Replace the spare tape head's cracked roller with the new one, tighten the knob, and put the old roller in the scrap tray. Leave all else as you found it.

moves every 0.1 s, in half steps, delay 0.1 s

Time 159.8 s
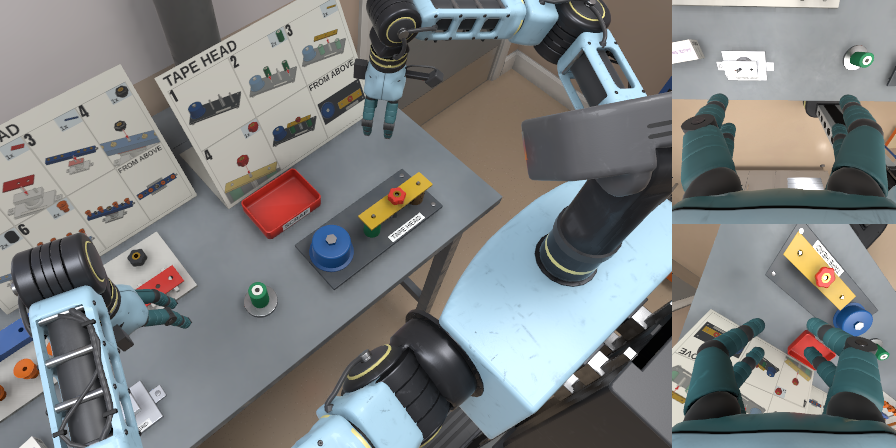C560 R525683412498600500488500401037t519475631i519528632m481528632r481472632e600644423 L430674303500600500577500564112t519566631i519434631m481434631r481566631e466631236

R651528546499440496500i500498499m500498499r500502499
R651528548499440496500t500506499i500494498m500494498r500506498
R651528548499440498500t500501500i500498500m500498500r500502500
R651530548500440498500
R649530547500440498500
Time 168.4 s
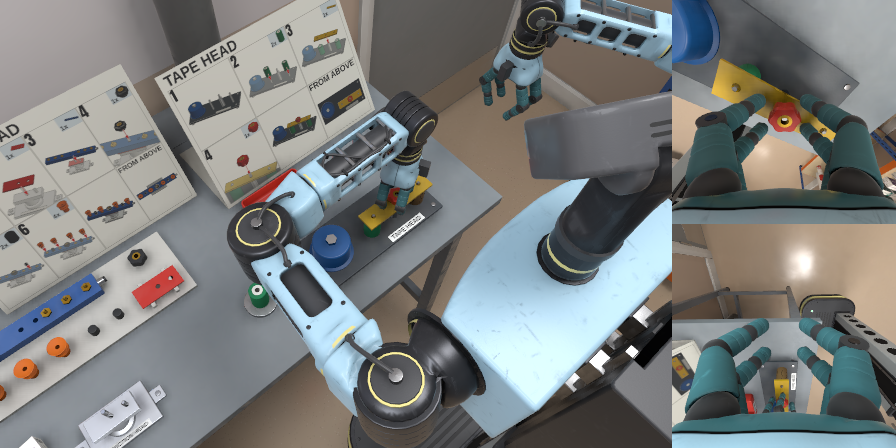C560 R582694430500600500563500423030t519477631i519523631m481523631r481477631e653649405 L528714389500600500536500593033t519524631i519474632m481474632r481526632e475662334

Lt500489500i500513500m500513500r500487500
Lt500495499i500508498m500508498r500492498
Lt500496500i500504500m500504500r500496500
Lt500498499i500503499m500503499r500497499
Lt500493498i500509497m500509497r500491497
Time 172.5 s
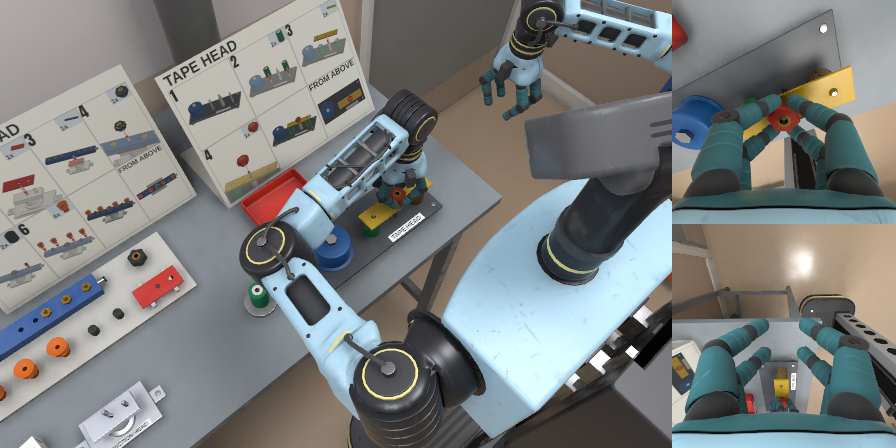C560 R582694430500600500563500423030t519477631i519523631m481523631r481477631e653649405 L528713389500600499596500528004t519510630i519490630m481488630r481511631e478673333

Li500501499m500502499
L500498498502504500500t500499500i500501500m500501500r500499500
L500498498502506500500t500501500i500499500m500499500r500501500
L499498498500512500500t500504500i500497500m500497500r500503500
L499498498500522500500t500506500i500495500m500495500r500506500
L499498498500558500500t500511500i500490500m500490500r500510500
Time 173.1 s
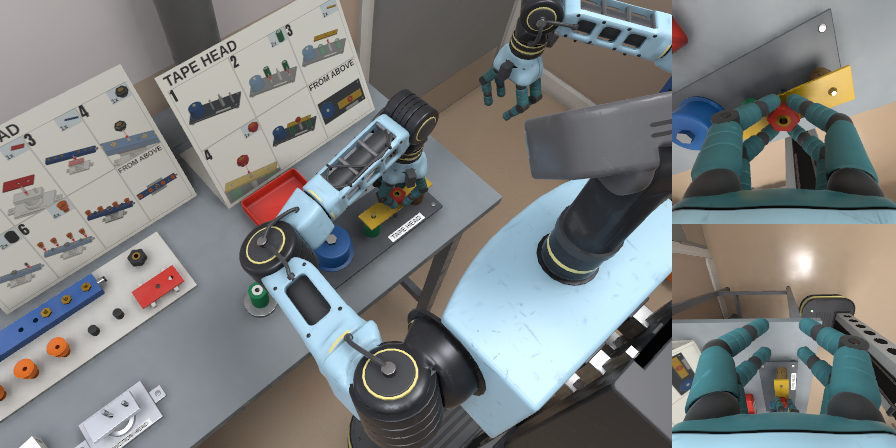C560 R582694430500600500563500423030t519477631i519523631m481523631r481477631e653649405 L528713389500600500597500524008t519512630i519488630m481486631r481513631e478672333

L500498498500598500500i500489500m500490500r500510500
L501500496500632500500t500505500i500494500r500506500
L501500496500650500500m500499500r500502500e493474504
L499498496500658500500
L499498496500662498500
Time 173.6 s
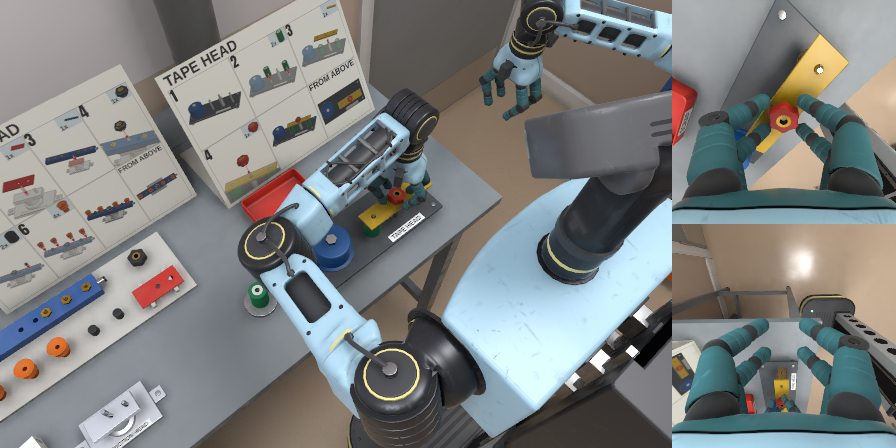C560 R582694430500600500563500423030t519477631i519523631m481523631r481477631e653649405 L528713389500600499589500455026t519521630i519478630m481477631r481522631e477669333

L499498498500662498500
L500500498500662498500t500500501i500501501
L499500498500662500500e494478501
L501498496500664500500
L499498496500664500500
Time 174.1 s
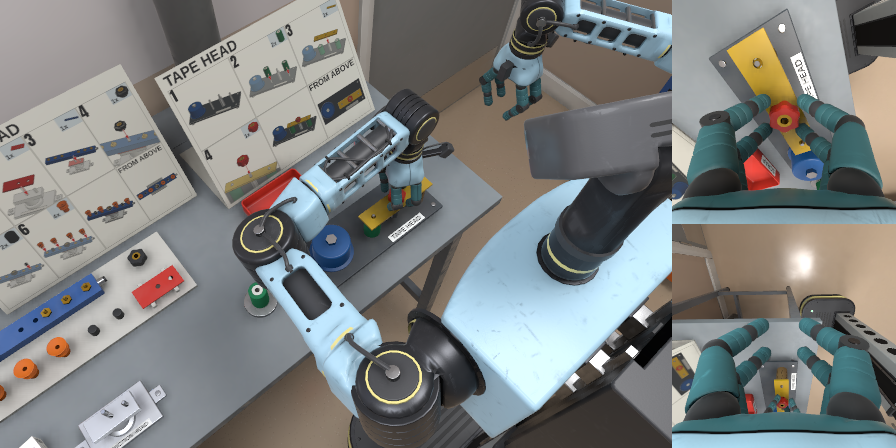C560 R582694430500600500563500423030t519477631i519523631m481523631r481477631e653649405 L528713389500600500502500400026t519521631i519479631m481479631r481522631e476665334

L499498498500664500500
L499500498500662500500
L500500498500662500500e498482501
L500500498500662500500
L501498496500664500500
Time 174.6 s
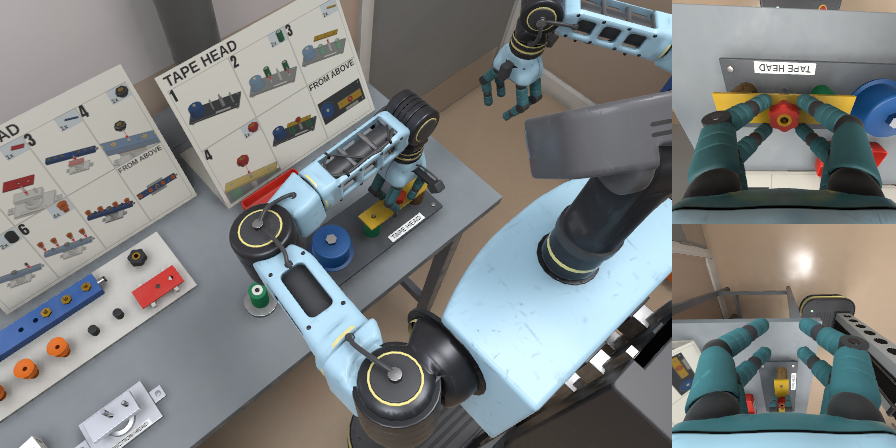C560 R582694430500600500563500423030t519477631i519523631m481523631r481477631e653649405 L528713389499600500412500452025t519521631i519479631m481479631r481522631e475662334

L500498498500664500500
L499498498500664500500
L499498498500664500500
L499500496500664500500e498482501
L501500496500662500500
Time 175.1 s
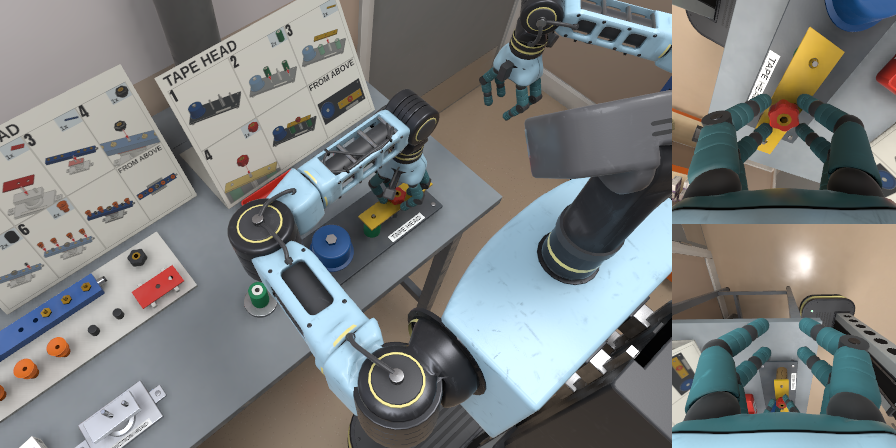C560 R582694430500600500563500423030t519477631i519523631m481523631r481477631e653649405 L528713389500600500417500556025t519521631i519479631m481479631r481522631e475659334

L501500496500662500500
L501498496500662498500
L499498498500656498500
L499498498500616498500
hold
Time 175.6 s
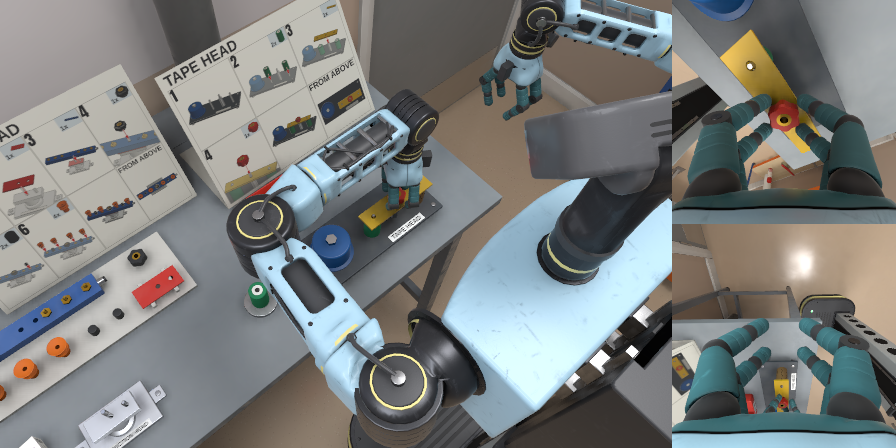C560 R582694430500600500563500423030t519477631i519523631m481523631r481477631e653649405 L528713389500600500510500600025t519521631i519479631m481479631r481522631e475658334

hold
L500498498502510500500
hold
hold
hold
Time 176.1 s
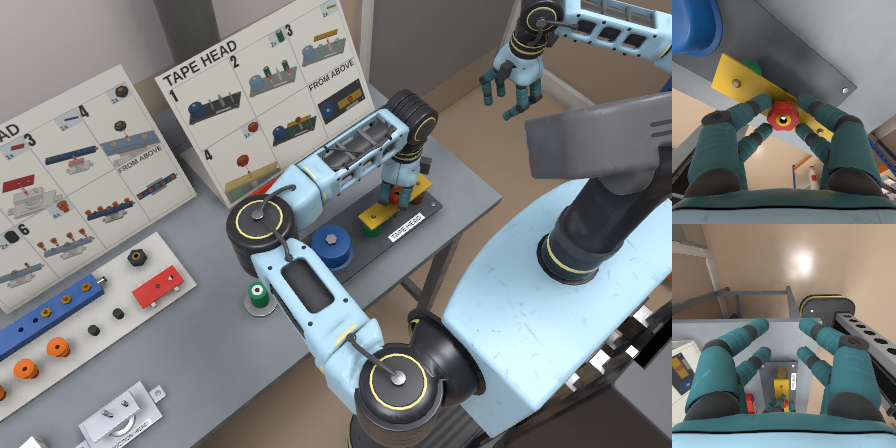C560 R582694430500600500563500423030t519477631i519523631m481523631r481477631e653649405 L528713389500600500530500595025t519521631i519479631m481479631r481522631e474657334

L499500496500496500500t500494500i500506500m500505501r500495501
L499500496500492500500m500509501r500491501
L501500496500488500500t500494499m500504500r500496500
L500498498500476500500t500495500i500505500m500506500r500494500
L500498498500442500500t500496499i500505498m500504498r500496498
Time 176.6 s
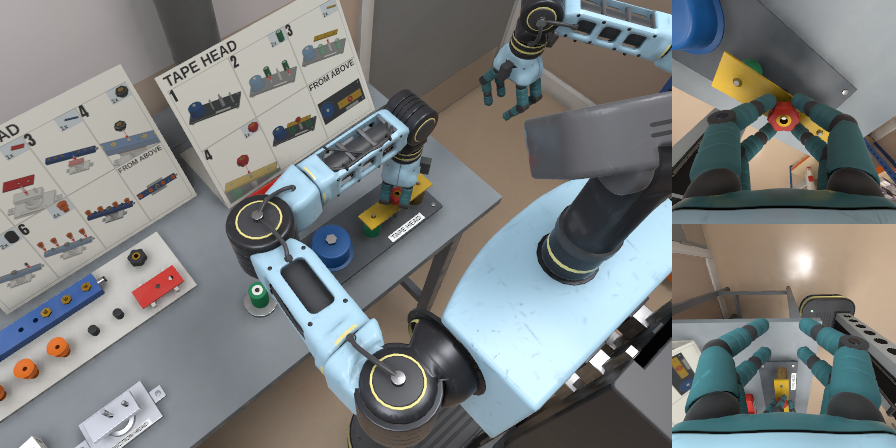C560 R582694430500600500563500423030t519477631i519523631m481523631r481477631e653649405 L528713389500600500524500597013t519514631i519485631m481485631r481516631e474658334

L500498498500402500500t500493498i500511496m500511496r500489496e503500503
L501500496500368500500t500489495i500517493m500516493r500484493
L501498496500350500500i500516493m500516493
L500498498500340500500t500492497i500514494m500513495r500489495
L500498498500336500500t499494498i500511495m500510496r500491497e505508503
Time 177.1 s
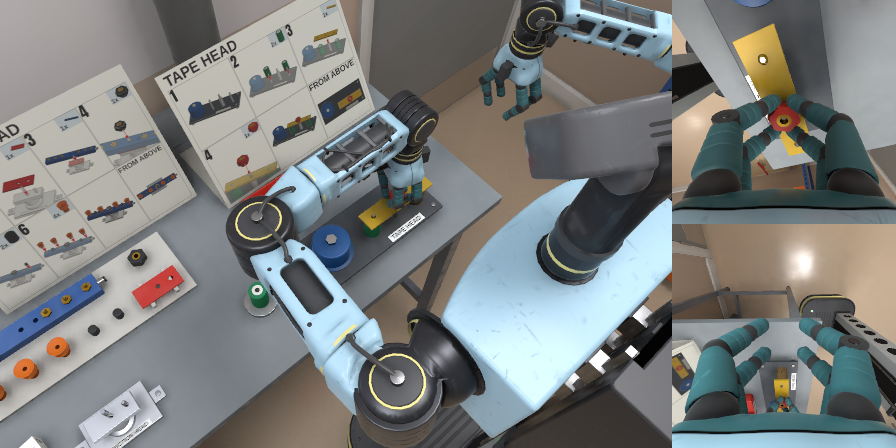C560 R582694430500600500563500423030t519477631i519523631m481523631r481477631e653649405 L528713389500600500447500585005t519510630i519489630m481490630r481510629e474659334

L500496498500334500500i500510496m500508497r500492497
L500498498500334500500t499495498i500509496m500507497r500494497
L500498498500334500500t499496498i500507497m500506498r500495498
L500498498500334500500t500496499i500506498m500505498r500496499e504510501
L499498498498334500500t500497499m500504499r500496499
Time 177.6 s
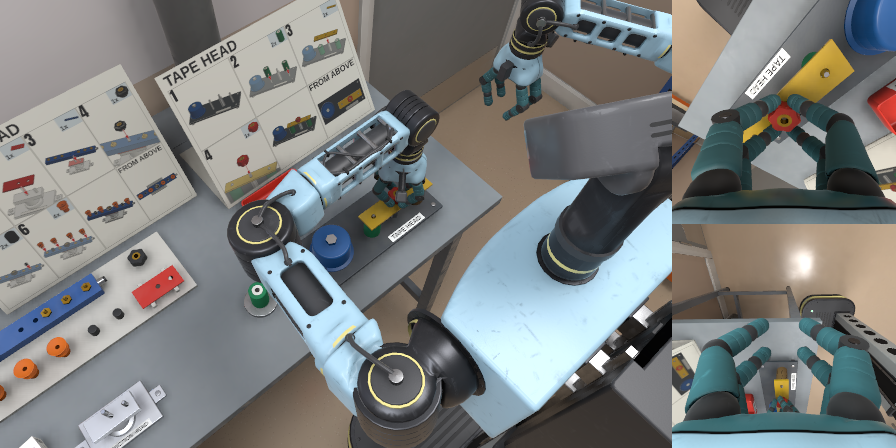C560 R582694430500600500563500423030t519477631i519523631m481523631r481477631e653649405 L528713389500600501400500490006t519511630i519489630m481490630r481510630e475661334

L499498498498334500500i500505498
L499498496500334500500m500503499r500496499
L501498496500334500500t499497499i500504498r500497499
L501498496500334500500m500502499r500498499e502512499
L501498496500334500500t499498499i500503499m500502499r500499499
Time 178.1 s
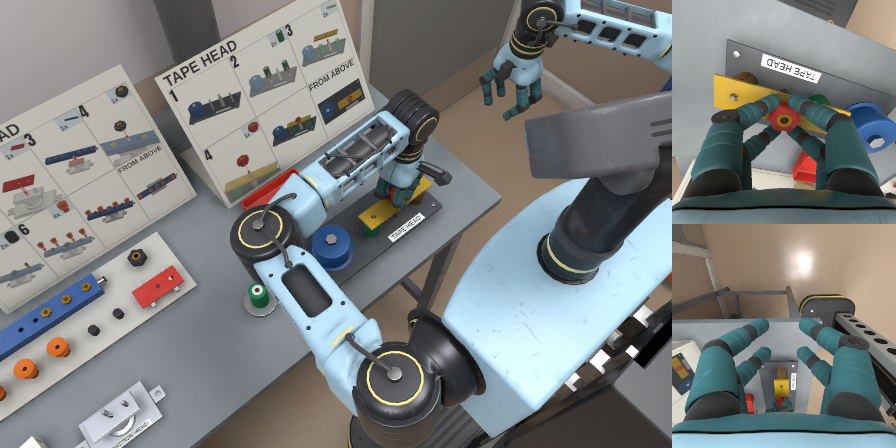C560 R582694430500600500563500423030t519477631i519523631m481523631r481477631e653649405 L528713389500600500464500407006t519511631i519489630m481489630r481511630e476664334

L501498496500334500500
L500498498500334500500m500502499r500499500
L500498498500334500500t500497499i500505499m500503499r500498500
L500498498500334500500t500496499i500506498m500505498r500496499
L501498496500334500500e508520500
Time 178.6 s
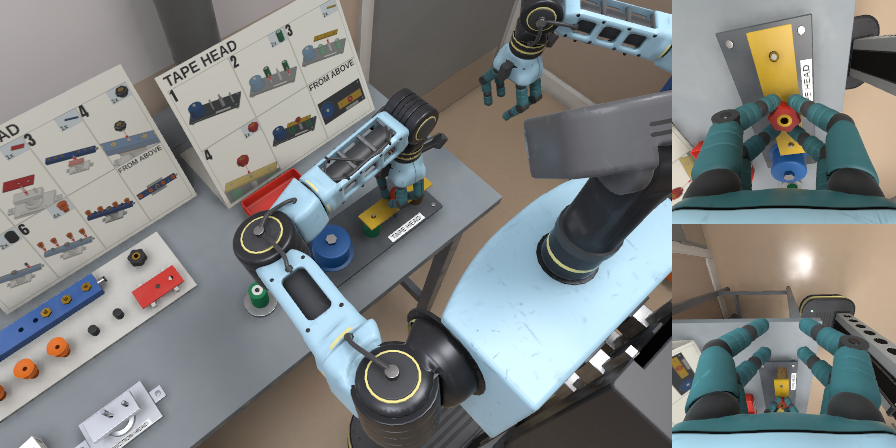C560 R582694430500600500563500423030t519477631i519523631m481523631r481477631e653649405 L528713389500600499567499426006t519511631i519489631m481489630r481511630e477668333

L500498498500334500500
L500498498500334502500t499498499i500504498m500503499r500498499
L500498498500342502500i500503498m500502499r500499499
L500498498501384502500t499499500i500502499m500501500r500501500
L500498498502432500500i500502499
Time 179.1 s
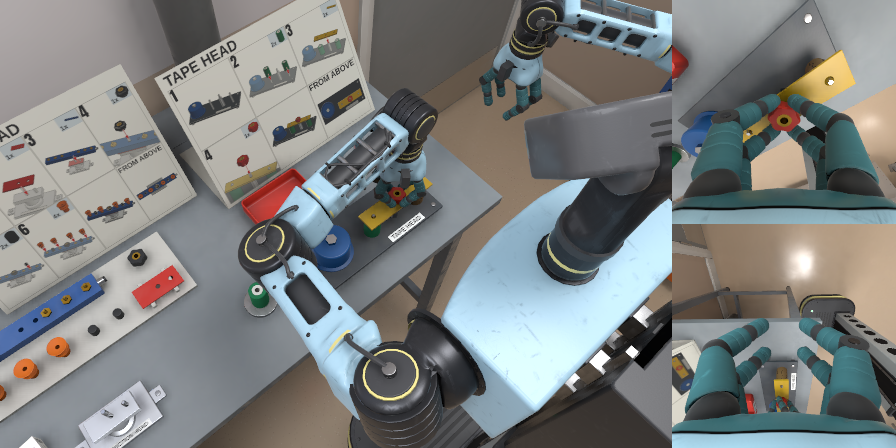C560 R582694430500600500563500423030t519477631i519523631m481523631r481477631e653649405 L528713389500600499598500522007t519511631i519488631m481489630r481511630e478672333

Lt500498499i500504499m500503499r500499500
L500498498500490500500
Li500503499m500502499
hold
Lt500499500
